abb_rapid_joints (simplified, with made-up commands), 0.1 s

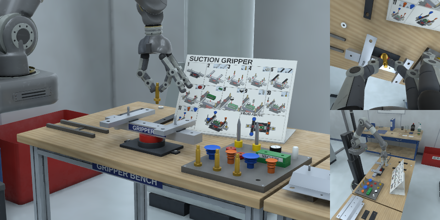R joints -6 30 -6 106 -13 50 50, 594 3 193, 3 -5 -100, 48 -87 6, 7, tips 0 -16 175, 30 106 172, 0 15 177, -30 99 175. Torso joints 900. Base. Camera -641 -1367 555, 66 71 -24, 73 -68 -1
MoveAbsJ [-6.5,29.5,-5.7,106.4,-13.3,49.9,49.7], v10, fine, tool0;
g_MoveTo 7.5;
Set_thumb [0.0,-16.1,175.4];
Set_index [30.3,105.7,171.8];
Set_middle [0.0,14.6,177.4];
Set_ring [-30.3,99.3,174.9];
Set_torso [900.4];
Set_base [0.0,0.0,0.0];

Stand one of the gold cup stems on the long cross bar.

MoveAbsJ [-10.8,31.5,-5.3,104.3,-13.3,50.2,54.3], v400, fine, tool0;
g_MoveTo 0.0;
Set_thumb [0.0,-2.4,169.2];
Set_index [30.3,109.2,169.1];
Set_middle [0.0,-6.7,167.5];
Set_ring [-30.3,99.1,175.1];
